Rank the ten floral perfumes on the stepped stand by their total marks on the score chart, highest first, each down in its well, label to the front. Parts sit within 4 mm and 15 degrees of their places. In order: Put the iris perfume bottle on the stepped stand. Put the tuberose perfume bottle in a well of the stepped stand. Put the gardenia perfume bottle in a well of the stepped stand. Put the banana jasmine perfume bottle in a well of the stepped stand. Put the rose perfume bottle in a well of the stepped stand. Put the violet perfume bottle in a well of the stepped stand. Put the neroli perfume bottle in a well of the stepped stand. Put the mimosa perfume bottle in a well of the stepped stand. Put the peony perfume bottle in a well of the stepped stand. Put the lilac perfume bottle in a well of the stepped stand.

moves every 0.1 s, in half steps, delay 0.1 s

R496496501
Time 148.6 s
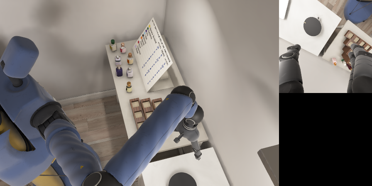C557 R551782366500600500433500574152t500408677i515590678m485590678e473683289

B504503500
B514512500
R499498504 B525522500
B533528500
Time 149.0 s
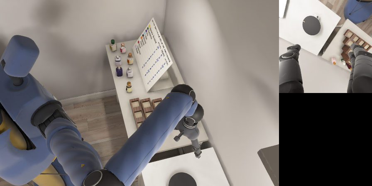C557 R551782373500600501433499574152t500408677i515590678m485590678e474683297

B534529500
B529525500
B519515500
B508508497
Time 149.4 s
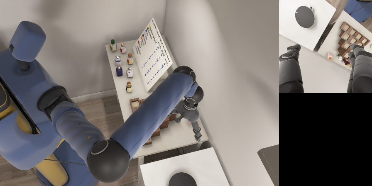C557 R554782390499600499433500574152t500408677i515590678m485590678e476684311

B502510487
B503520473
B506531459
B508540446
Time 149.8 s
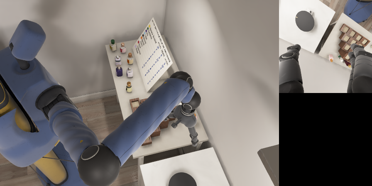C557 R544782379499600500440500580152t500408677i515590678m485590678e462683310

B509547436
B510551430
B511553427
B511552428
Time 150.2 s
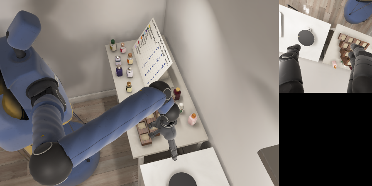C557 R518782362500600500458500591152t500408677i515590678m485590678e426683311

B510549432
B509544440
B507536452
B505526465
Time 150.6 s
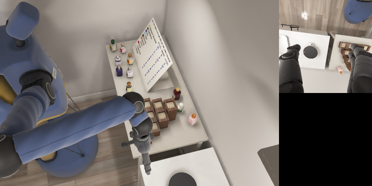C557 R498782353500600500472500596152t500408677i515590678m485590678e395684317

B502514480
hold
hold
hold
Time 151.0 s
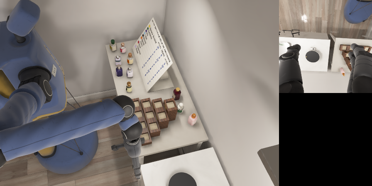C557 R494783350500600501475499597152t500408677i515590678m485590678e388684319

hold
hold
hold
hold
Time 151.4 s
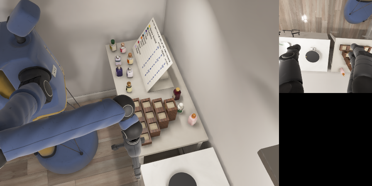C557 R493782351500600500475500597152t500408677i515590678m485590678e388683319

hold
hold
hold
Re503502493
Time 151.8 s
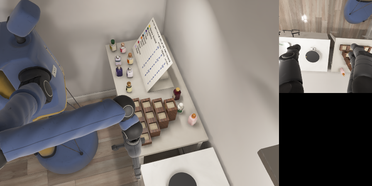C557 R494782351500600500475500597152t500408677i515590678m485590678e389683319

hold
R496498503e505498491
Re506498489
Re508496489
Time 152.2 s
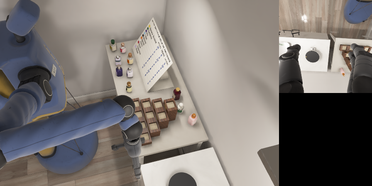C557 R493782351500600500475500597152t500408677i515590678m485590678e389682318

Re508496489
Re508494487
Re508492487
Re508492487
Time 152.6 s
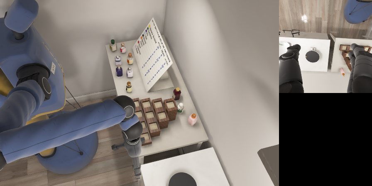C557 R493782351499600500475500597152t500408677i515590678m485590678e390680316

Re510492484
Re510490484
Re512488484
Re512488484
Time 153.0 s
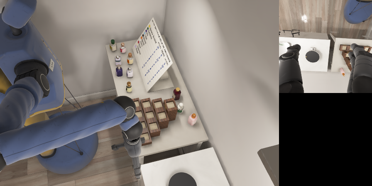C557 R493782351499600500475500597152t500408677i515590678m485590678e392676313

R498498500e512486484
Re512488484
Re512488484
Re512488484
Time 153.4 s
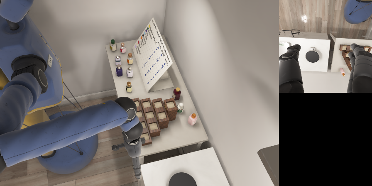C557 R493783351499600500475500597152t500408677i515590678m485590678e394672311

Re512486484
Re512484486
R496496503e512484486
Re512486486
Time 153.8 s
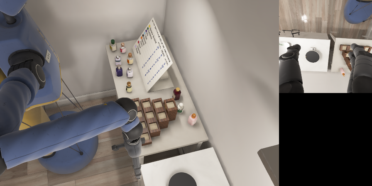C557 R493783351499600500475500597152t500408677i515590678m485590678e397668308

Re512486486
Re512486488
Re512486488
Re512488488
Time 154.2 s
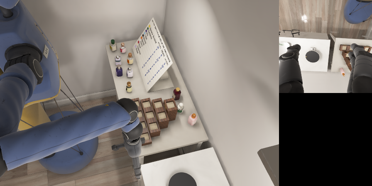C557 R493783351499600500475500597152t500408677i515590678m485590678e399664306

Re512486488
Re512486488
Re512486488
Re513486490
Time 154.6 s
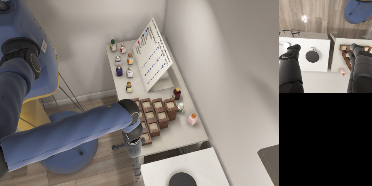C557 R493783351499600500475500597152t500408677i515590678m485590678e402660304

Re513486490
Re513486490
Re513486490
Re513486492
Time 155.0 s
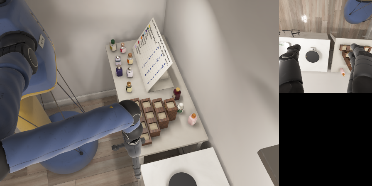C557 R493783351499600500475500597152t500408677i515590678m485590678e405656302

Re511488492
Re509492492
Re507492493
R496494503e507494495
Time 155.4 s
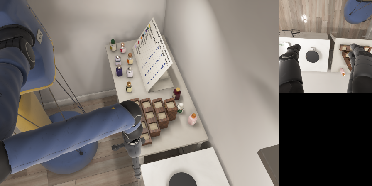C557 R493783351499600500475500597152t500408677i515590678m485590678e407653301

Re505496495
Re505496495
hold
Re504498497
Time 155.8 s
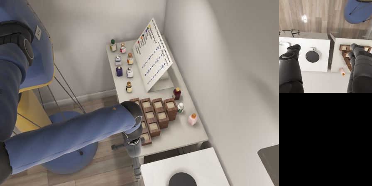C557 R493782351500600500475500597152t500408677i515590678m485590678e408652300

hold
R498494502e504498497
hold
hold
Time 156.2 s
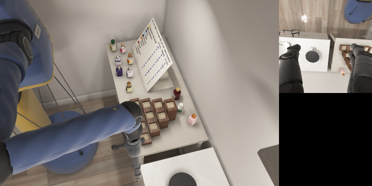C557 R493782351500600500475500597152t500408677i515590678m485590678e409651300

hold
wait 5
R496498503
hold
R495500505502502500500
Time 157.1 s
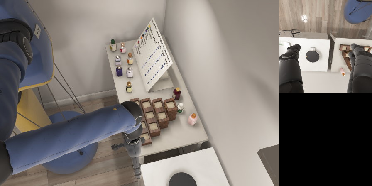C557 R493782351500600500475500597152t500408677i515590678m485590678e409651300

R493500505e495514495
R493502505502502500500e495518493
R493502507502502500500e495516493
R493502507502502500500e497514494
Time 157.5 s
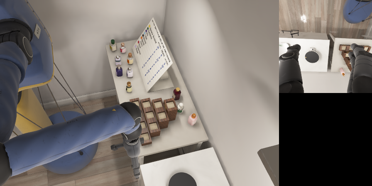C557 R493783352500600502476498597152t500408677i515590678m485590678e408653299

R491504509502502500500e497518494
R491504509504504501500e495518493
R492506511504504501500e495518493
R492506511504504499500e495524493
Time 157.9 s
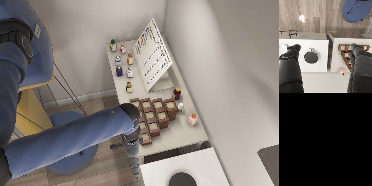C557 R491785354499600504479495598152t500408677i515590678m485590678e407656298

R490508514504504499500e492524491
R490506516506504501500e495524493
R491508518e494524491
R491510518506502501500e495526493
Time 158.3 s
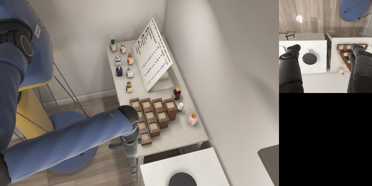C557 R490787356499600508482492598152t500408677i515590678m485590678e405661296

R491510520506504501500e494530491
R489510522506504501500e497530492
R490510524506504501500e497530492
R490510526506504501500e497528494
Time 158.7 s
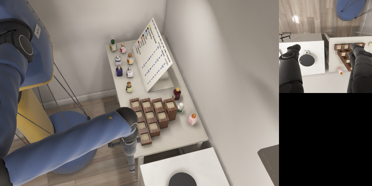C557 R488790360499599512484488598152t500408677i515590678m485590678e404668294

R492510528506504501500e499530494
R491512532506502501500e501534494
R493512534508502501500e501532496
R492512536509502503500e503534495
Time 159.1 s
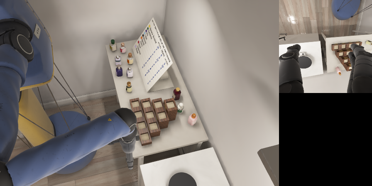C557 R487793366498599517486483598152t500408677i515590678m485590678e404675293

R492510538507502503500e508534497
R494510539506502501500e508532499
R493512542508502501500e504530497
R495508541508502501500e506532499
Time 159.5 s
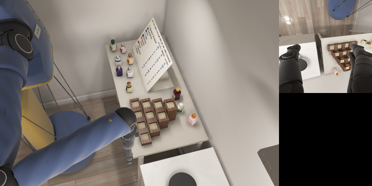C557 R486796374497597522488477597152t500408677i515590678m485590678e406682292

R495506543509502503500e512532502
R496508547509500503500e514534502
R496506549507500503500e516532499
R496504551507500503500e518530501
